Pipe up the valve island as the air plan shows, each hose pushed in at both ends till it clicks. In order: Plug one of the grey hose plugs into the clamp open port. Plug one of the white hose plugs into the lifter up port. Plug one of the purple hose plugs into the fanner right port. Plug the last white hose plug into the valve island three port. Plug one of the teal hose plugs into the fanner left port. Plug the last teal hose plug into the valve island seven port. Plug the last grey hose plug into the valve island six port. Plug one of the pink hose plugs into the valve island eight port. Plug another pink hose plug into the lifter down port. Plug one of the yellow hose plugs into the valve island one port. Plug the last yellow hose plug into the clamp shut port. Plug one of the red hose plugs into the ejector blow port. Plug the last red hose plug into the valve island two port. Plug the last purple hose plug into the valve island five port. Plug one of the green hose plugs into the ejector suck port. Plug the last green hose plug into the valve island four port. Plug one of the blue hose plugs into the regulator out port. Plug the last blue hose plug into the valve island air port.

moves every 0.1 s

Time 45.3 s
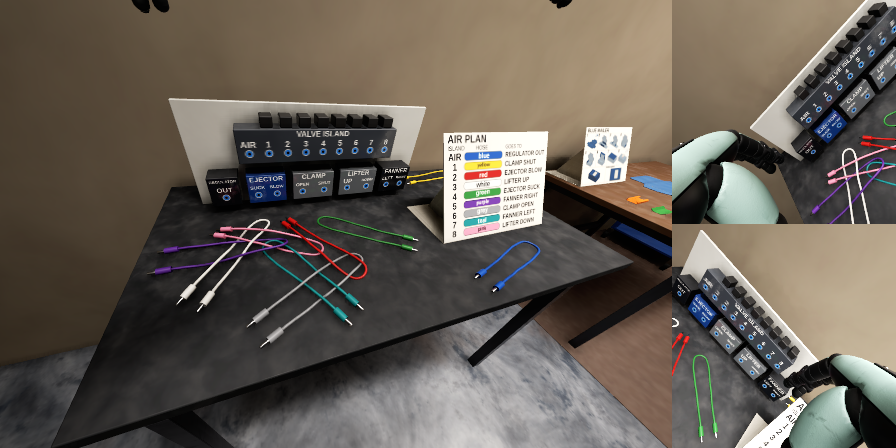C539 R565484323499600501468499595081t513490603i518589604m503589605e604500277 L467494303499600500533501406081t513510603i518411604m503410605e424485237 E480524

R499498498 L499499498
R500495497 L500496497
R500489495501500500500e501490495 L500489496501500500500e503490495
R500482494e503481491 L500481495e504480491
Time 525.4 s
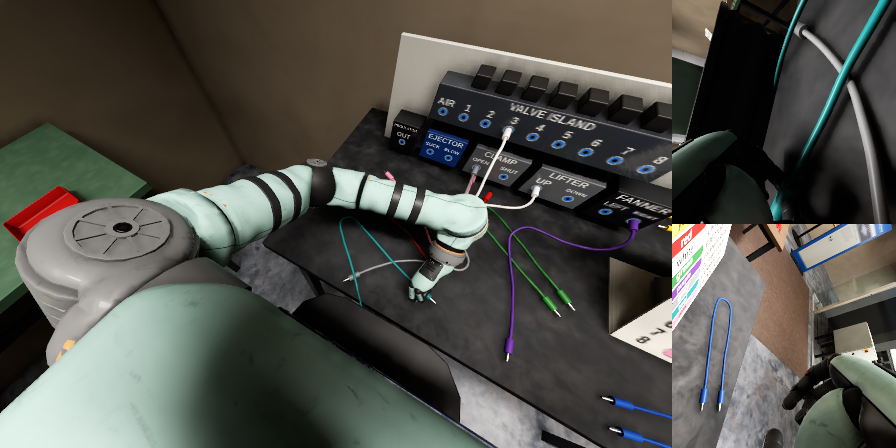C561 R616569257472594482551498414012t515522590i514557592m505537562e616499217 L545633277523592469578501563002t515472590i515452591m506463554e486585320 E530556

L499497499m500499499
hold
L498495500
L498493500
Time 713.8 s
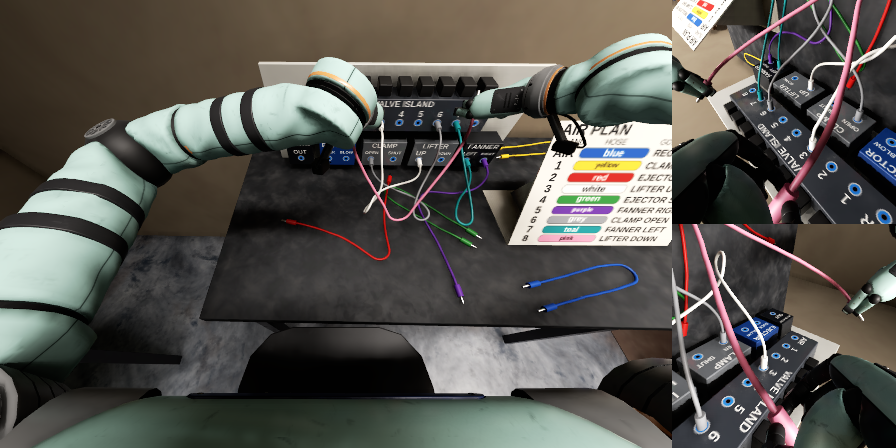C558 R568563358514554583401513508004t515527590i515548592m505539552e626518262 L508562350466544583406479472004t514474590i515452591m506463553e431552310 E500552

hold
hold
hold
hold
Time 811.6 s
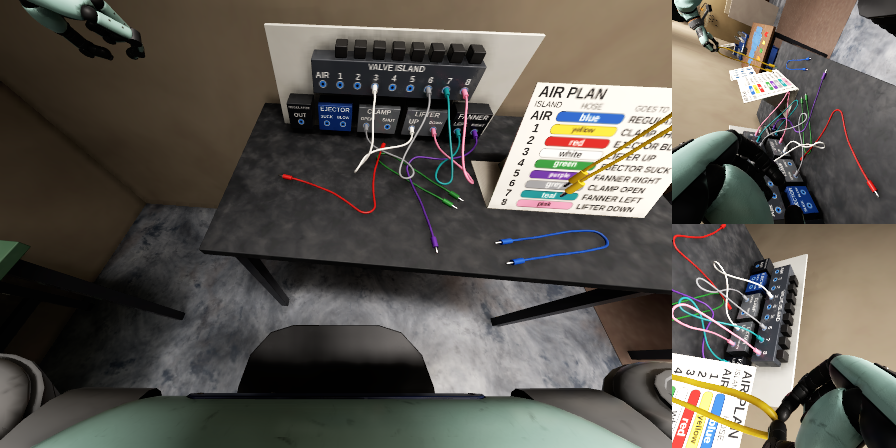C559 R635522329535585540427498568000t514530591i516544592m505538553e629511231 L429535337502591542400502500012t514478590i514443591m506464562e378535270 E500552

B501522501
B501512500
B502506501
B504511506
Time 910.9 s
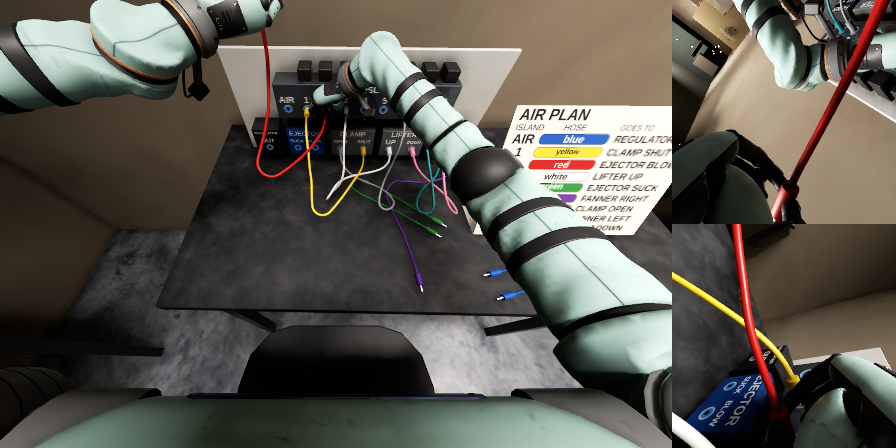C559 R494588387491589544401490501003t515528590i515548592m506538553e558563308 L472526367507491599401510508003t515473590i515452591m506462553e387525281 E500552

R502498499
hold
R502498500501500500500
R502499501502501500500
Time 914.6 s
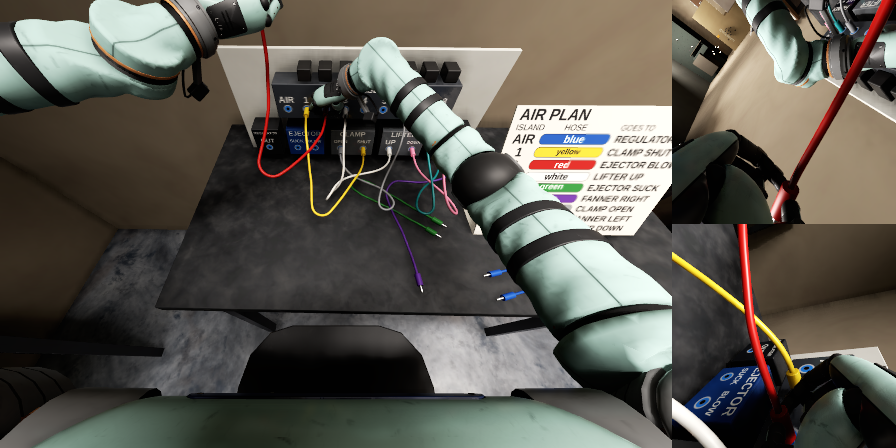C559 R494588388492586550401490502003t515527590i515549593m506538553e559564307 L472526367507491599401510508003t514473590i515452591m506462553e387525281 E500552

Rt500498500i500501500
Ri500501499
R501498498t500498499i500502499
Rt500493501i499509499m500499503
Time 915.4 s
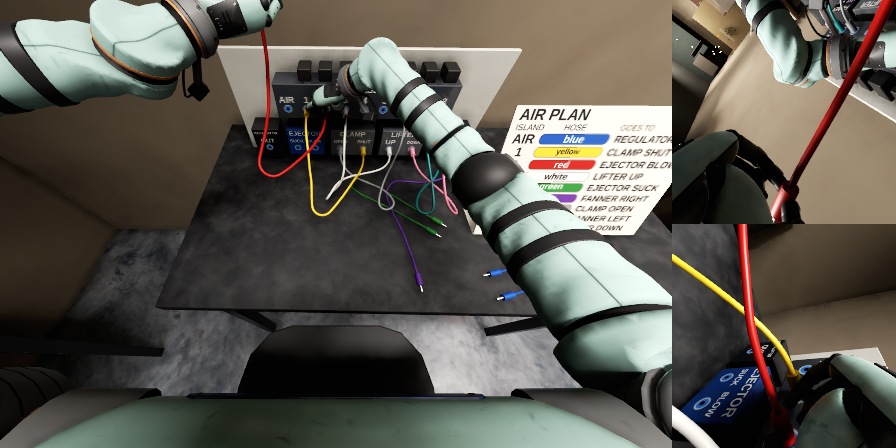C559 R494588388492586550401490501014t514520590i514558591m506536561e559565308 L472526367507491599401510508003t514473590i515452591m506462553e387525281 E500552

Ri500499500
hold
hold
R501492494
R502484489
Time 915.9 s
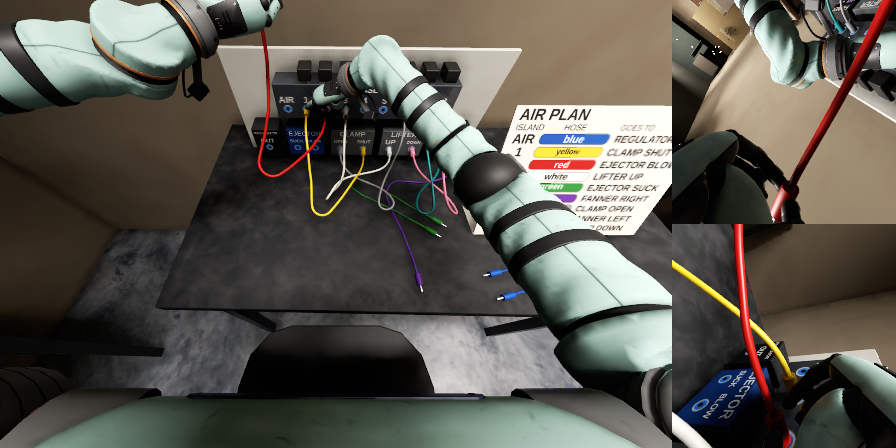C559 R494586387492586550401490501013t514521590i514558591m506536562e560565308 L472526367507491599401510508003t514473590i515452591m506462553e387525281 E500552

R504478485
R506473483
R509472483
R511472484
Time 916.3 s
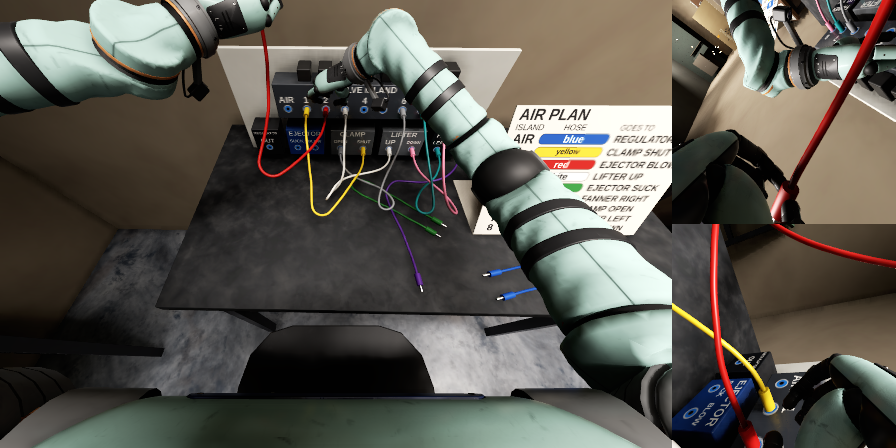C559 R497575380492586551401490502013t514521590i514558591m506536562e567563308 L472526367507491599401510508003t514473590i515452591m506462553e387525281 E500552

R514475483
R516477482
R518480480499502500500
R520483479498503500500
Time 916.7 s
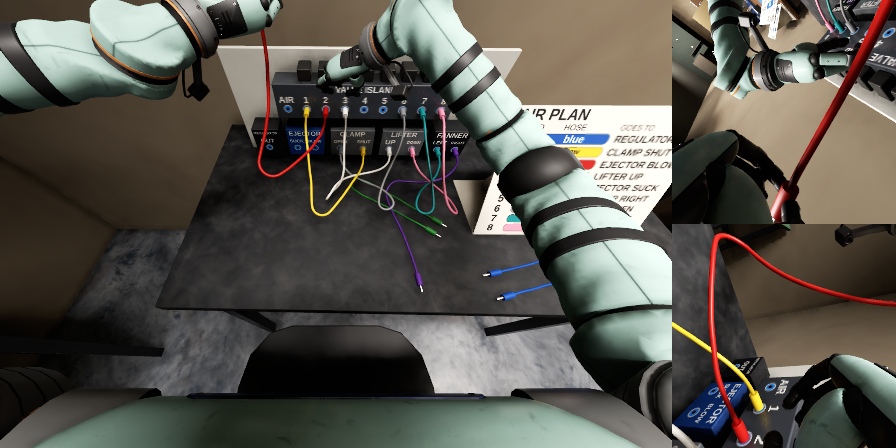C559 R504566372493586550401490504013t514521590i514558591m506536562e576561307 L472526367507491599401510508003t514473590i515452591m506462553e387525281 E500552

R523485480498503500500
R524487480498503500500
R525488481498503499500
R525489482498503499500
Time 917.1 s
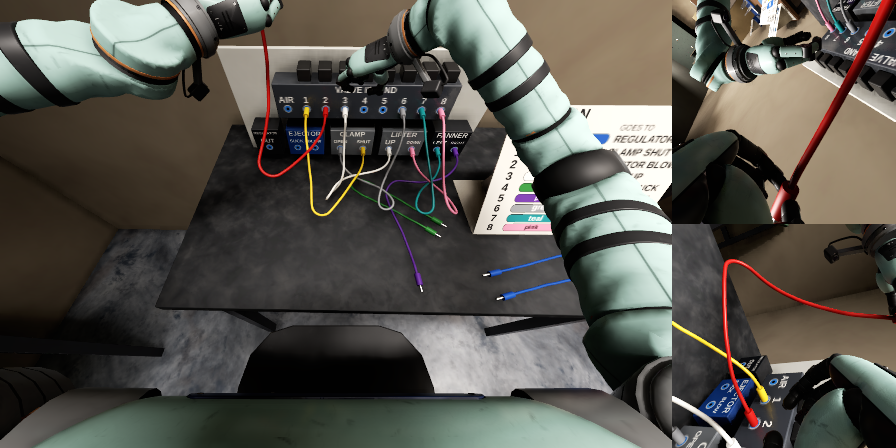C559 R514561364496587549401491509013t514521590i514558591m506536562e587559304 L472526367507491599401510508003t514473590i515452591m506462553e387525281 E500552

R526491482498503500500
R527492482498503499500
R527493482498503499500
R526494482498503500500
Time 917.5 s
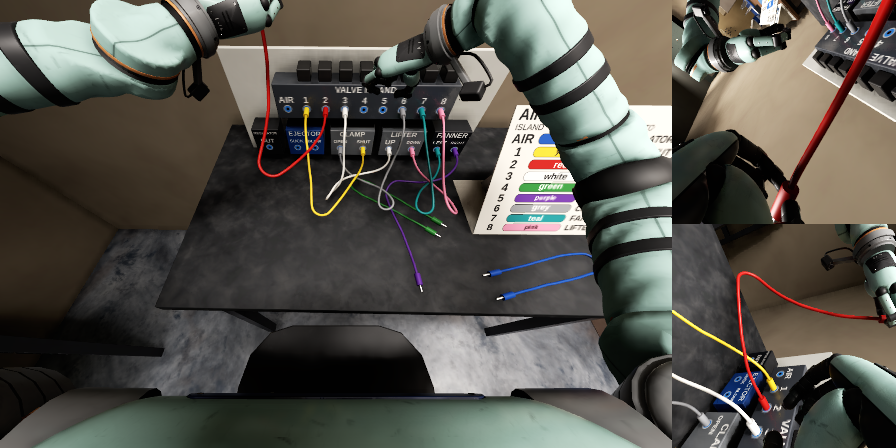C559 R526558356499588547401492514013t514521590i514558591m506536562e598557299 L472526367507491599401510508003t514473590i515452591m506462553e387525281 E500552

R524495484498502500500
R522497487498502499500
R517498490
R512498492499501500500
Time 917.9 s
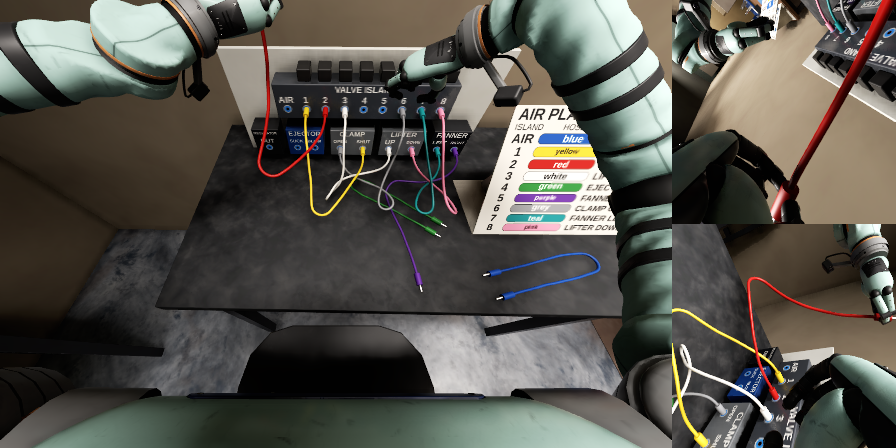C559 R535557351501589546402493516013t514521590i514558591m506536562e607556294 L472526367507491599401510508003t514473590i515452591m506462553e387525281 E500552

R506499495
hold
hold
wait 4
R499499499
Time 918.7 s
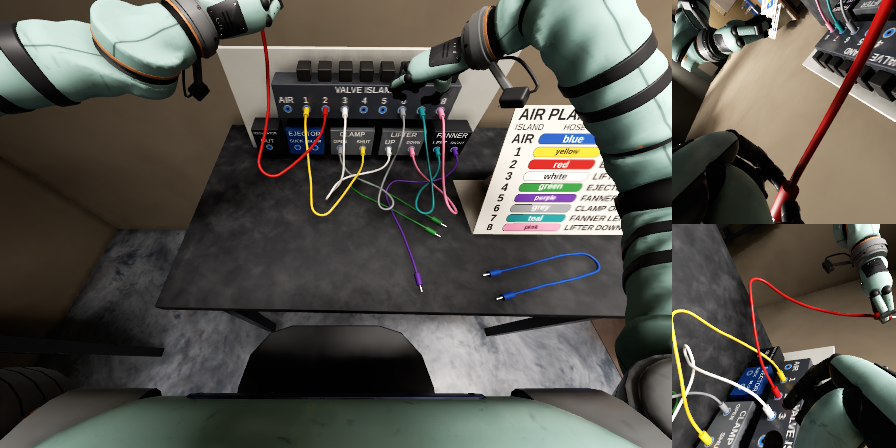C559 R535557351501589545402493517013t514521590i514558591m506536562e608555293 L472526367507491599401510508003t514473590i515452591m506462553e387525281 E500552

hold
hold
hold
L499507498t501494498
L498516498500501500500
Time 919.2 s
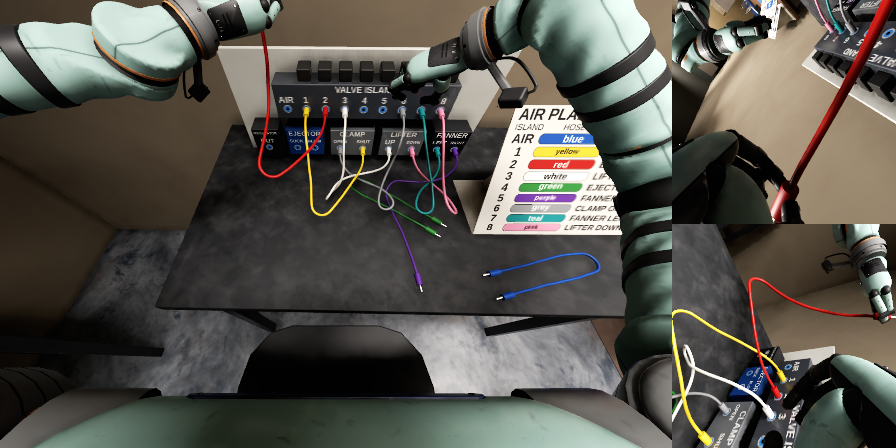C559 R535558351501589545402493517013t514521590i514558591m506536562e608555293 L471528367507491599401510508003t514473590i515452591m506462553e386526281 E500552

L497524498
R500498499 L495530498499501500500
L495533498499502501500
L496534498
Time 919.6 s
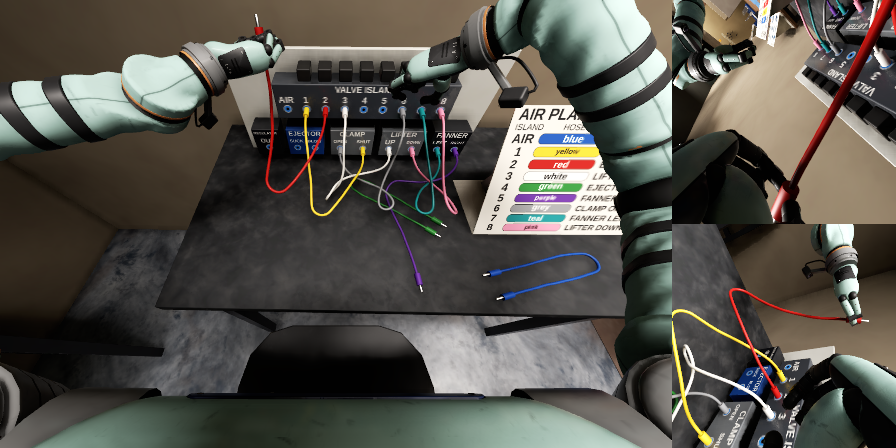C559 R535557351501589545402493517013t514521590i514558591m506536562e608555293 L470541366510492599401510510003t514473590i515452591m506462553e384537281 E500552

L497534498500501500500e498528501
L498533499499501500500
L497533500497501500500
L497532501495500499500
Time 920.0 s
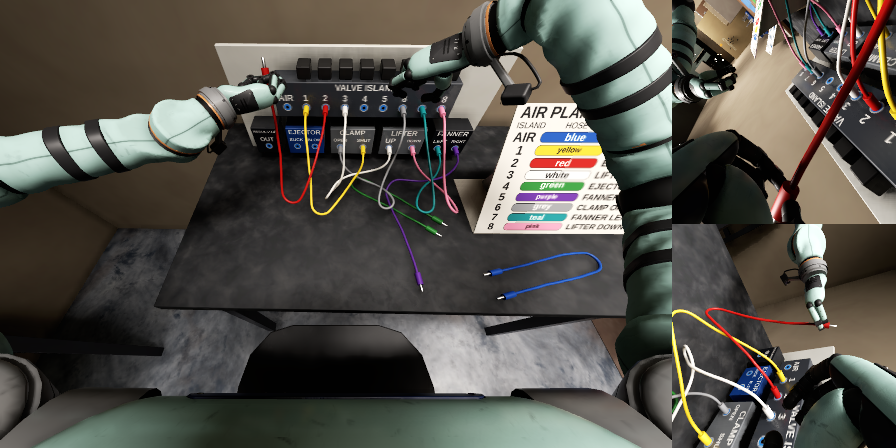C559 R535557350501589545402493517013t514521590i514558591m506536562e608555293 L468556366511494599401510512003t514473590i515452591m506462553e383548281 E500552

L497533502494498499500
L497533503494498499500
L498533504494499499500
L499533504494499499500e506518502
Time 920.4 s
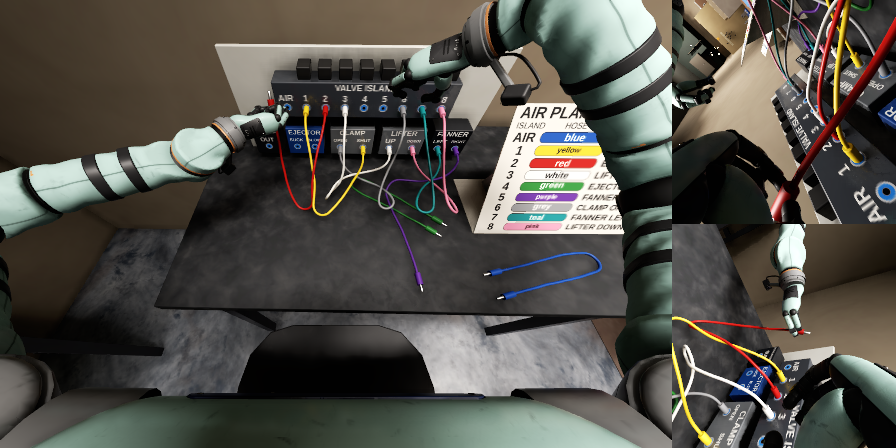C559 R535557350501589545402493517013t514521590i514558591m506536562e608555293 L467572368509503600401513509003t514473590i515452591m506462553e384557281 E500552

L499533504492499499500
L499532504490499499500
L500532504489500499500
L502531504488501499500t501493498i501508496
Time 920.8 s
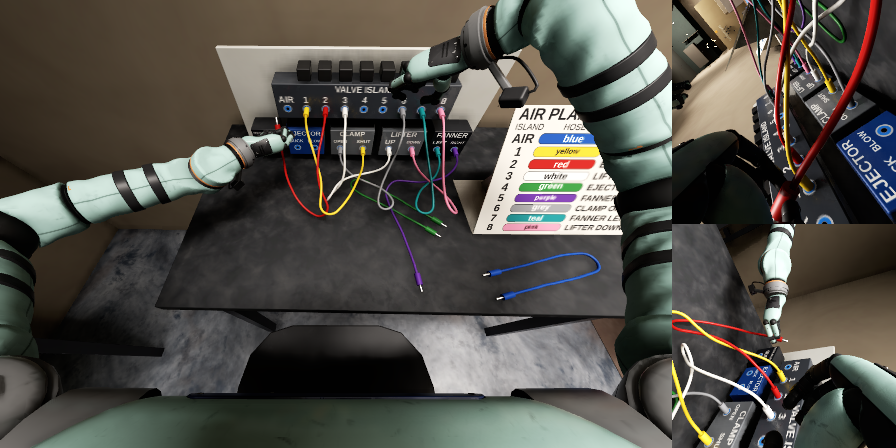C559 R535557351501589545402493517013t514521590i514558591m506536562e608555293 L466589371509517598401516506003t514473590i515452591m506462553e387564282 E500552

L503531503486501499500
L504529503485501498500
L505524503486501498500t502490496i502509495
L506520503486501499500t501489495i502510494
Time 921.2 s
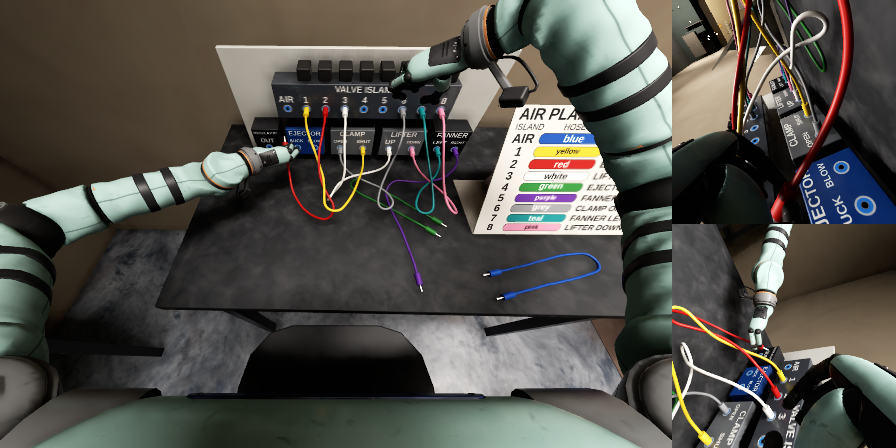C559 R535557351501589545402493517013t514521590i514558591m506536562e608555293 L468603373511537592402520504003t514473590i515453591m506462553e391567285 E500552

L507517503485502500500t502487494i503511493
L509514502486503500500t502486493i502513491
L509511501487502499500t503484492i503514490
L509507501489502499500i503514490
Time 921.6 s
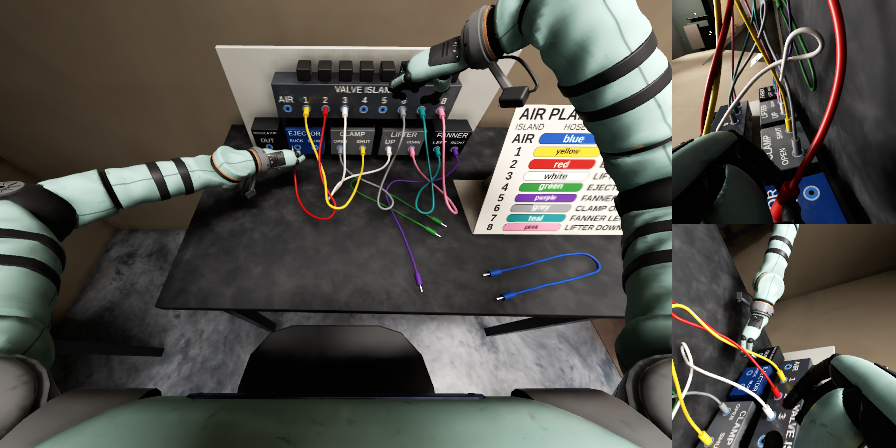C559 R535557351501589545402493517013t514521590i514558591m506536562e608555293 L472611374515556582402522503003t514473590i515453591m506462553e396563291 E500552

L508503501491502500500
L506501500493501500500t501489494i502510493m500500499
L504499499t501493497i501506496
Lt501494498
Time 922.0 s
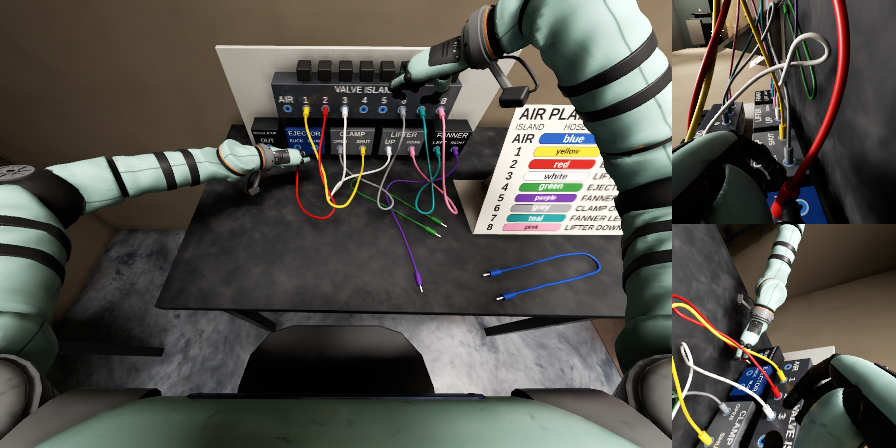C559 R535557350501589545402493517013t514521590i514558591m506536562e608555293 L475613374517564575403522502003t514473590i517453591m506462552e399560294 E500552

Li500506497
hold
hold
hold
